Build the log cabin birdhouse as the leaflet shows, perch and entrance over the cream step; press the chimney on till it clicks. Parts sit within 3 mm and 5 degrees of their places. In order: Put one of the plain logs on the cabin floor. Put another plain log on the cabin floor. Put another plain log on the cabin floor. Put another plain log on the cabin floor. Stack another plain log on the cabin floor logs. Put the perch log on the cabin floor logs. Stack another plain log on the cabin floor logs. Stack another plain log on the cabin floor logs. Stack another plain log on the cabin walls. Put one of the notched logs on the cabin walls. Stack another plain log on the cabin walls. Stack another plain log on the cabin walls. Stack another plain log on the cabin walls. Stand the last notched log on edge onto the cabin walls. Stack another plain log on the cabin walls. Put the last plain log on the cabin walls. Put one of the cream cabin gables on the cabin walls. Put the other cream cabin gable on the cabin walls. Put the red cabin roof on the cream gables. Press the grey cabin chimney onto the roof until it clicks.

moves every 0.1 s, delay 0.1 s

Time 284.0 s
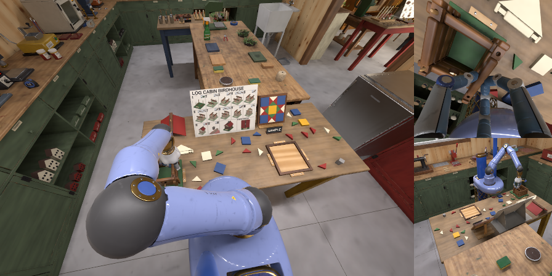C555 R457661320498600497599503515009t500482645i505508641m495508642e472553256 E492555

R500508500
R500506500
hold
hold
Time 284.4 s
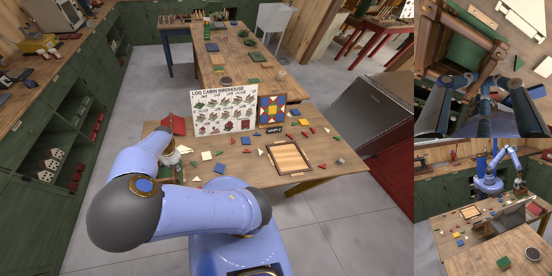C555 R457664320498600497599503515009t500482645i505508641m495508642e470554257 E492555

hold
R500504500
R500509500
hold
R500502500
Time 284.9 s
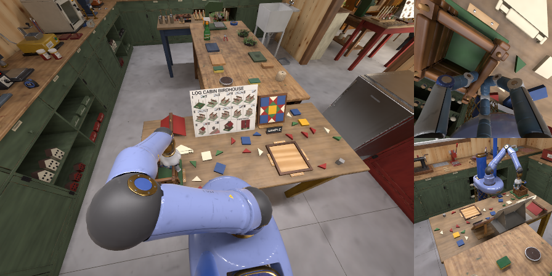C555 R456666320498600497599503515009t500482645i505508641m495508642e469555257 E492555

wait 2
Rt500515493i488490491m513490491
R501500500t500499500i499500500m501500500
Ri501500500m499500500
Rt500499500i501501500m499501500
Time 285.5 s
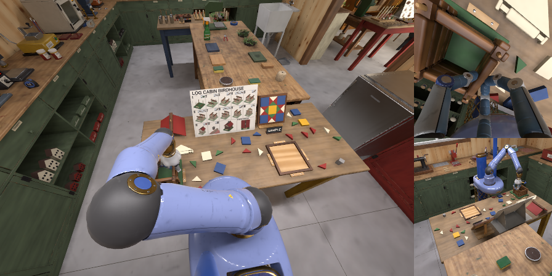C555 R457666320498600497599503515012t500480646i506509642m494509642e469555258 E492555

Rt500499499i501501499m499501499
Rt500498500i502501500m498501500
Rt500492500i510504502m490504502
Rt500492501i513504504m487504503
Rt500495501i512503504m488503503
Rt500499501i508501503m492501503
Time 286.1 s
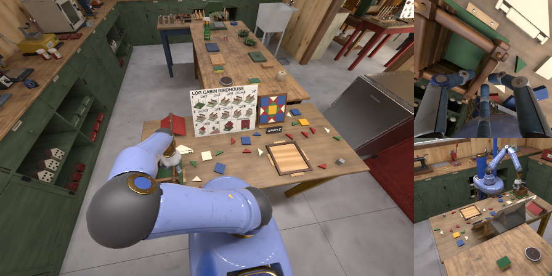C555 R457666320498600497599503515029t500473646i515513644m485513644e469555258 E492555

Ri505501501
R501499500m497501501
Ri502500500e499502498
hold
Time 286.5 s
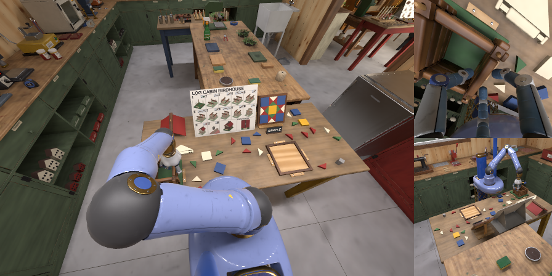C555 R457666320498600497599503515039t500472647i523514646m477514647e469555258 E492555

R501499500
hold
R501491501
R500479501
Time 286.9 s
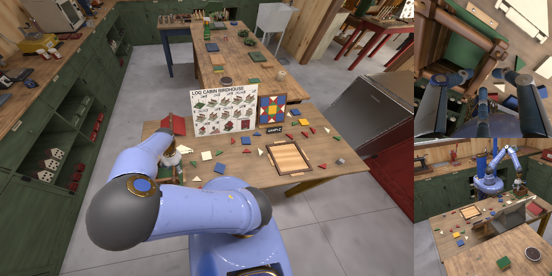C555 R457666320498600497599503515040t500472647i524514646m476514647e469555257 E492555

R500470500
R501468500
R501476500
R500489500
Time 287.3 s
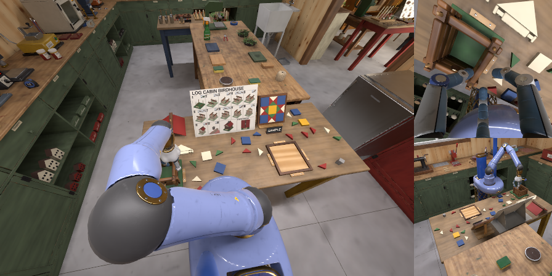C555 R457654320497600497599503515040t500472647i524514646m476514647e475550254 E492555

hold
R500500500
hold
R500493500e500500496
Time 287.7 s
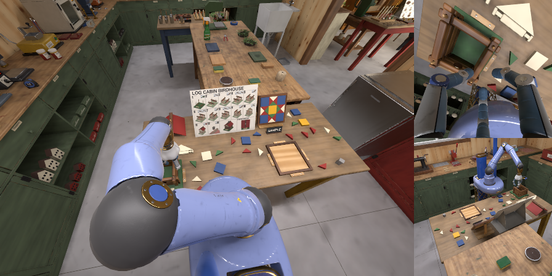C555 R457652320498600497599503515040t500472647i524514646m476514647e476549254 E492555

R500481500
R501474500
R501474500
R500482500
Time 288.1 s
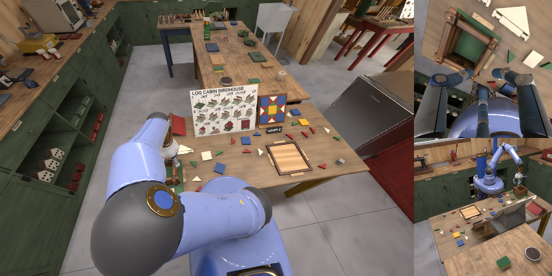C555 R457646320497600497599503515040t500472647i524514646m476514647e479547252 E492555

R500492500
hold
hold
hold
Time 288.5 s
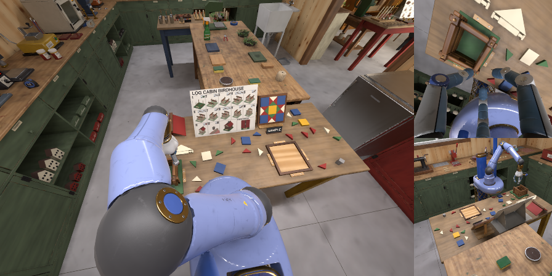C555 R457640320497600497599503515040t500472647i524514646m476514647e481546251 E492555

hold
hold
R499501500
hold
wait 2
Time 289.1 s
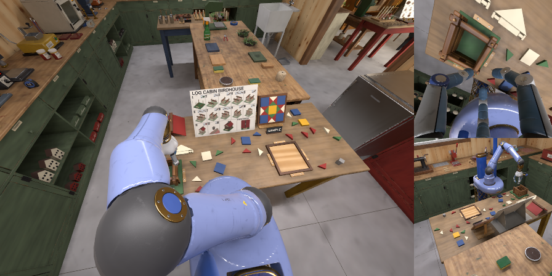C555 R457640320498600497599503515040t500472647i524514646m476514647e481546251 E492555

hold
R501501500500499499500
R502503500499496498500
R502506499496491497500e500497512
R503509499494487497500e502495520
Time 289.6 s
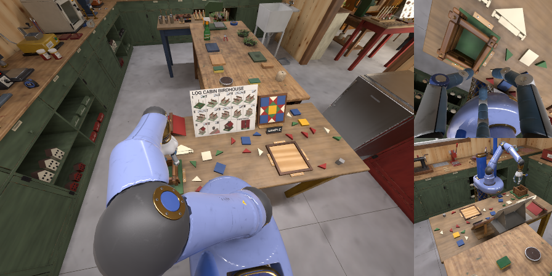C555 R458641320500600495598501520040t500472647i524514646m476514647e480546251 E492555

R503510499493483497500e504494525
R502509498492479497500e506493529
R501506499492475499500e510491532
R499502501492472501500e514491532
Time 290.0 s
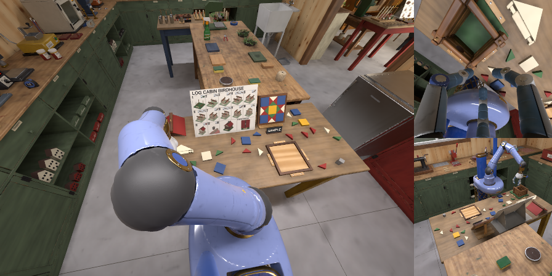C555 R459646319507599485589500547040t500472647i524514646m476514647e482544262 E492555

R496497502493470503500e517491532
R493491505494469505500e521490530
R491484508497468507500e524489526
R489479510500468508500e526489521
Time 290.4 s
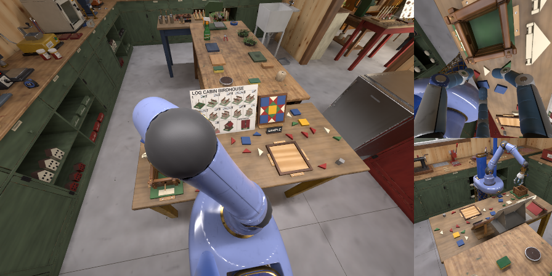C555 R457643320511597480558510581040t500472647i524514646m476514647e489540275 E492555

R489475512502469509500e527490516
R489472513504471509500e526492512
R490470513506475508500e524493507
R491470512507478506500e520493503
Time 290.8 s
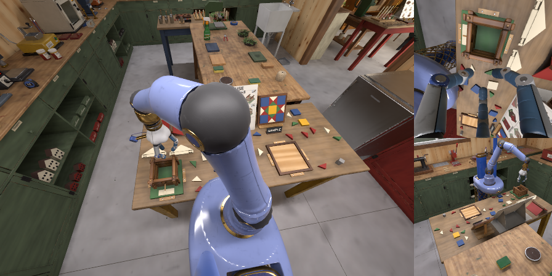C555 R452634325507599487519512597040t500472647i524514646m476514647e500535283 E492555

R493474511507482505500e516495501
R494478509506486504500e513496500
R496484506505490502500e509497500
R498491503503494501500
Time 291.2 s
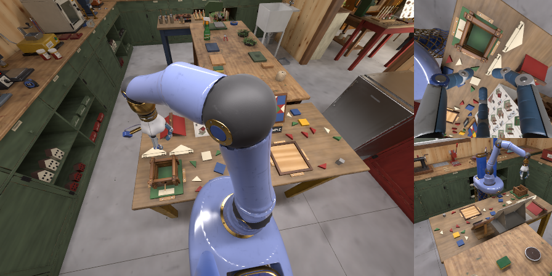C555 R448622331500600499489501599040t500472647i524514646m476514647e508533283 E492555

hold
hold
R501501502500498500500
R501506511499488500500t500494500i506503501m495503500
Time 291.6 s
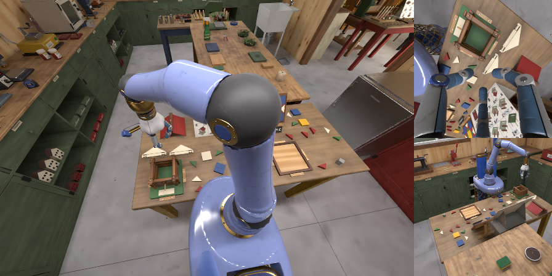C555 R448620331500600500485500599040t500472647i524514646m476514647e509533283 E492555

R501513521499476500500t500489500i510506501m490505500
R502520531499464499500t500484500i514508500m486508500
R503524537499457499500t500483500i515509500m485509500
R503526540499454499500t500483500i516509500m484509500
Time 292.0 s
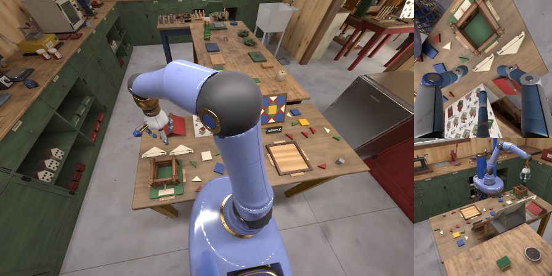C555 R449627342501600499446502584067t500458647i535520647m465521647e506535290 E492555

R503526540500453499500t500483500i516510500m484509500
R502526539500452500500t500483499i516509499m484509499
R501526537500453499500t500483499i516509499m484509499
R496526532501453499500t500483500i516509500m484509500
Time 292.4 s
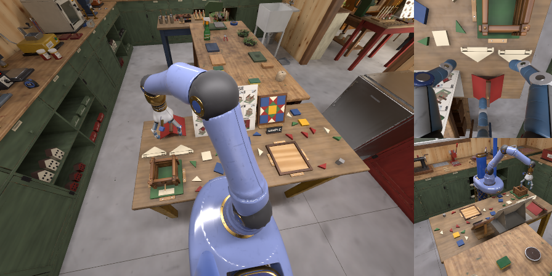C555 R450638359503600498404504528112t500436647i555532647m445532647e501543304 E492555

R488526524501452499500t500485500i516509499m485509499
R479526514501453499500t500485496i515509495m486508495
R470526505502453499500t500484492i514508491m486508491
R464525498502453500500t500481488i515509488m485509488
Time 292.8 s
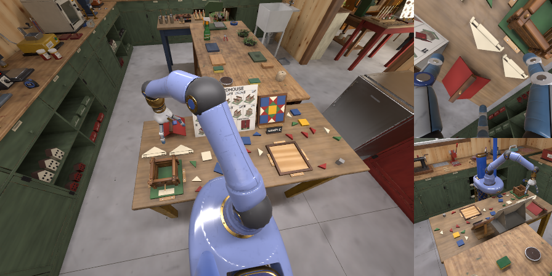C555 R443650368505600501409505458142t500415644i575543644m426543644e497554316 E492555

R462526495502453500500t500484489i513508490m486508490
R460529493502453500500t500489492i509505493
R460533492502453500500t500497497
R462537493502455500500t500500499
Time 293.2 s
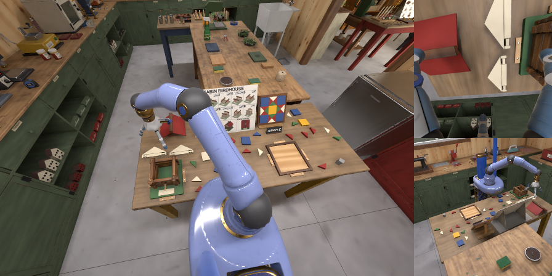C555 R427662366503600505459506409142t500395632i589552633m410552633e489565322 E492555

R465538494502459501500
R475529495502471501500
R485516496502484501500
R493507497501492501500
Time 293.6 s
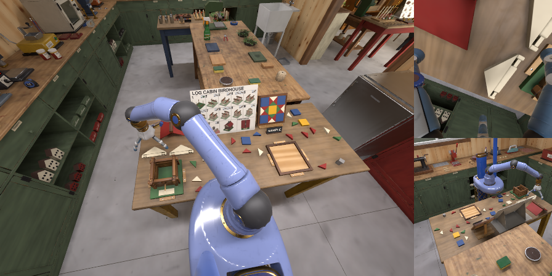C555 R415676364500600508509508401142t500396631i590551633m410552633e481578325 E492555

R497502499
hold
hold
hold
R500500500
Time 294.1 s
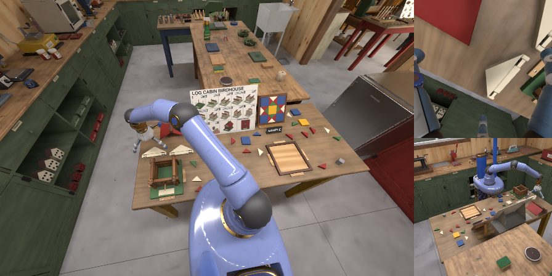C555 R413677364499600508514508401142t500396631i590551633m410552633e480580326 E492555

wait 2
R502497493500508500500t500503503i497499502m501499501
R503495487500519500500t500509507i492496506m507496504
R502496489499532500500t500513510i489494509m510495507
R501499493498543500500t500512509m509495507
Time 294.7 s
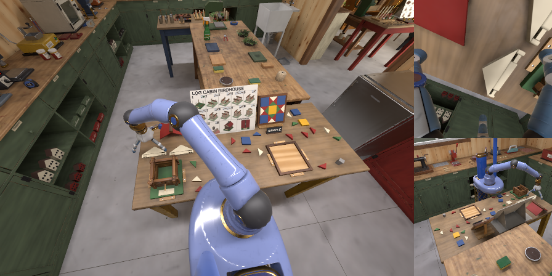C555 R414676361500600508500508400142t500400635i587550635m412551634e479578324 E492555

R500500497498547501500t500511507i490494507m510494507
R501499497499548501500t500511505i488493506m511494507
R501499497499548501500t500509503i489493505m510494506
R501500497499548501500t500506501i491495502m508495503
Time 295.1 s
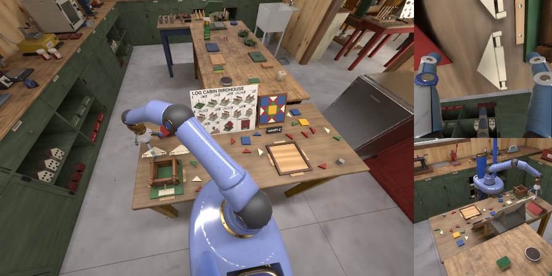C555 R414676359504600505437506423142t500416645i574543644m424544643e476577320 E492555

R501500497499548501500t500504501i491495501m508495502
R501499497499548501500t500503500i489494500m511494500
R500499496499548502500t500505500i490494500m511494500
R501500497500548502500t500509500i490494500m510494500
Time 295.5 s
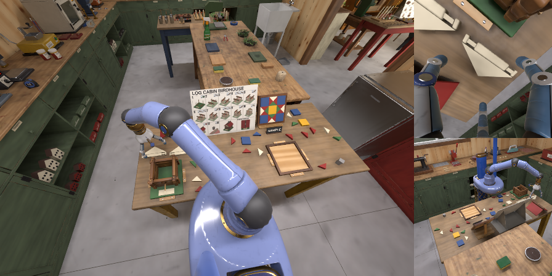C555 R415676357504600501401504485131t500423647i561535647m436537647e473577318 E492555

R501500497500547501500t500510500i490494500m510494500
R501500497500548501500t500509500i490494500m510494500
R501500497500548501500t500508500i491495500m510494500
R501499496501547501500t500508500i496498500m504498500
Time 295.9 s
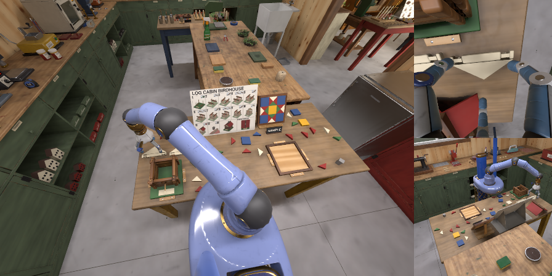C555 R415676356502600499416503555104t500435647i548528647m450529647e472575314 E492555

R501499496501545501500t500509500i497498500m504498500
R501500497501541501500t500509500m503498500
R501500498501529500500t500501500i496498500m504498500
R500499499500516500500t500511499i482490497m518489497
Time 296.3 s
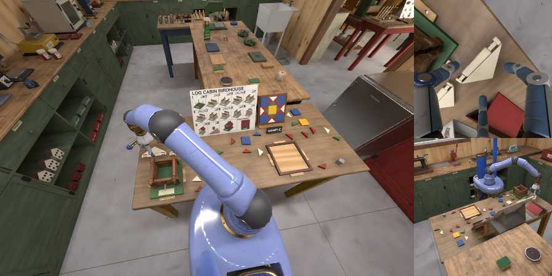C555 R415676355500600499469501595088t500446647i543525647m456526647e470573310 E492555

R500499499500507500500t500502500i500501500m501500500
R501500500500503500500i503502500m498501500
R500500500t500499500i509505501m492505501
hold
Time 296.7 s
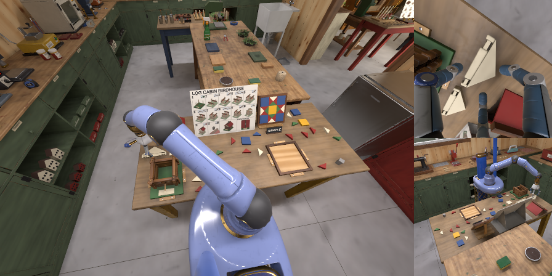C555 R415676354500600500485500599077t500450647i538523646m461522646e469573309 E492555

hold
hold
hold
R501510502
R502520503
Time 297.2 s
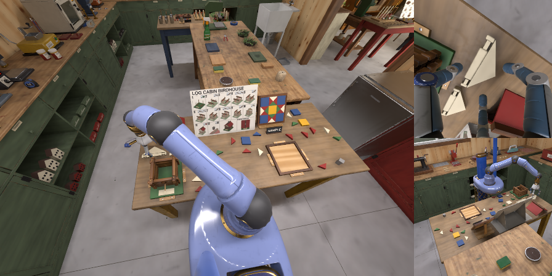C555 R415676354500600499485501599083t500450647i542525647m458525647e469573309 E492555

R502522503
R501518501
R501516500
R501514500
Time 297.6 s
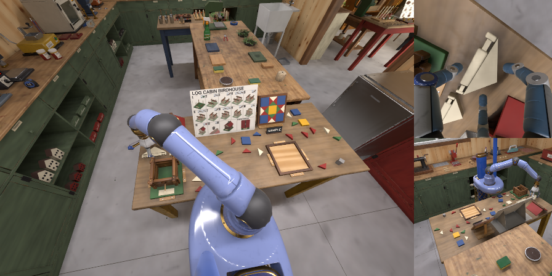C555 R416685355500600499485501599083t500450647i543525647m458525647e468578311 E492555

R500509500
hold
hold
hold
